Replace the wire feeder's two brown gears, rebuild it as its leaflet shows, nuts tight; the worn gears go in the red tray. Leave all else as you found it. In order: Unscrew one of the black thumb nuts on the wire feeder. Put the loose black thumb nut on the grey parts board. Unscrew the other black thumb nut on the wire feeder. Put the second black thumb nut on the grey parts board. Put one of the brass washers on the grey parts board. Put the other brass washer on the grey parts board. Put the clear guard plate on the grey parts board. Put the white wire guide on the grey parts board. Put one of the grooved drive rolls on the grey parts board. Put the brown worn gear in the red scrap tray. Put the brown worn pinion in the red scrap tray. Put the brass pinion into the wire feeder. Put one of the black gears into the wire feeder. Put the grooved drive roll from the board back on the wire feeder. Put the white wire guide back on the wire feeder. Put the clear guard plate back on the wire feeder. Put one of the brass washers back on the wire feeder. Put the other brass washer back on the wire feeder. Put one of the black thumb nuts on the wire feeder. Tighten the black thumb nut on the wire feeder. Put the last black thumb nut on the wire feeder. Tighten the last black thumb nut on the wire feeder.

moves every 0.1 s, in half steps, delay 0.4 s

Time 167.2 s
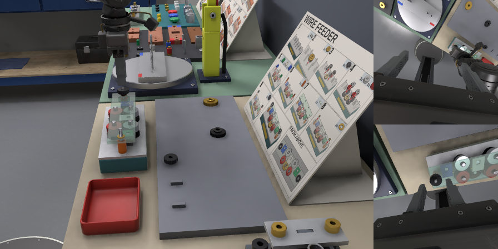C528 R458598489500600500512500401042e485505442 L456519528500600500539500408110e401433564

R499530498
R500522500
R498514501
R498506501
hold
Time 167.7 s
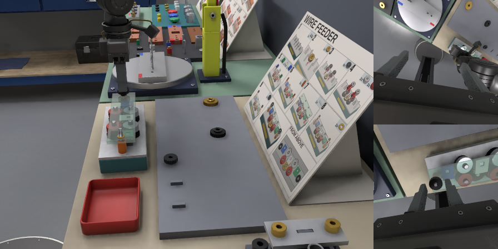C528 R458604489500600499512499401037e485510442 L456519528500600500539500408110e401433564

hold
R500500500500500500497
hold
hold
R500500500500500500497
hold
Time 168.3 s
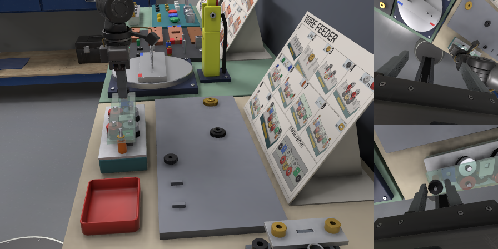C528 R458607489500600500512500401037e485511442 L456519528500600500539500408110e401433564

R498498501500500500497
hold
R500498500500500500497
hold
hold
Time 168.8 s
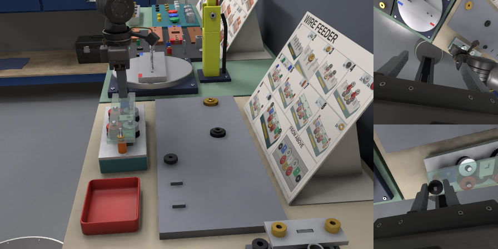C528 R458607489500600500512500401030e485512442 L456519528500600500539500408110e401433564

hold
hold
hold
hold
hold
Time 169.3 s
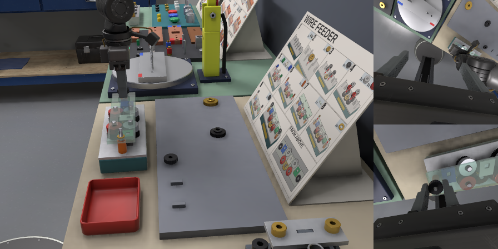C528 R458607489500600500512500401029e485512442 L456519528500600500539500408110e401433564

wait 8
R500498500500494500500
R500498500500482500500
R498498501500472500500
R498500501500466500500
R498500501500466500500
R500500500500468500500
R500500500500468500497
R500500500500466500500
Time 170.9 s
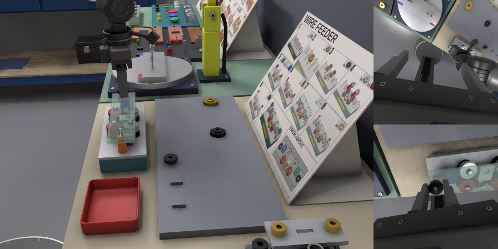C528 R458607489500600500529500404029e485511442 L456519528500600500539500408110e401433564

R500500500500466500500
R500500500500468500500
R500500500500468500497
R500500500500466500500
R500500500500466500500
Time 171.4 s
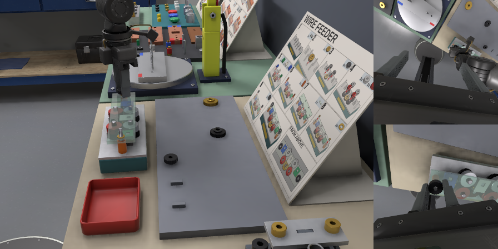C528 R458607489500600500555500417029e485511442 L456519528500600500539500408110e401433564

R500500500500468500500
R500500500500468500500
R500500500500468500500
R500500500500468500500
R500500500500468500500
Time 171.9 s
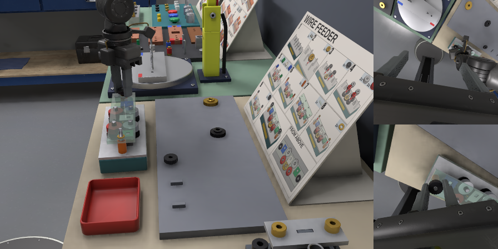C528 R458607489500600500577500436029e485510443 L456519528500600500539500408110e401433564

R500500500500474500500
hold
hold
hold
R500500500500484500500
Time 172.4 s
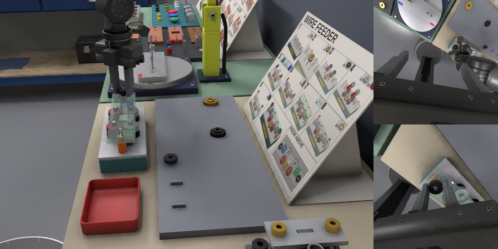C528 R458607489500600500591500459029e485510443 L456519528500600500539500408110e401433564

R500500500500458500500
R500500500500436500500
R500500500500428500500
R500500500500428500500
R500500500500428500500
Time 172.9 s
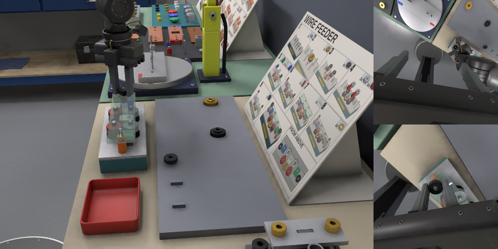C528 R458607489500600500596500473029e485510443 L456519528500600500539500408110e401433564

R500500500500428500500
R500500500500428500500
R500500500500428500500
R500500500500428500500
R500500500500428500500
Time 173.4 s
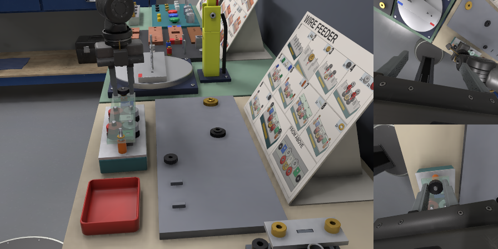C528 R458607489500600500594500535029e485509443 L456519528500600500539500408110e401433564

R500500500500428500500
R498500501500428500500
R498500501500428500500
R498500501500428500500
R498500501500442500500
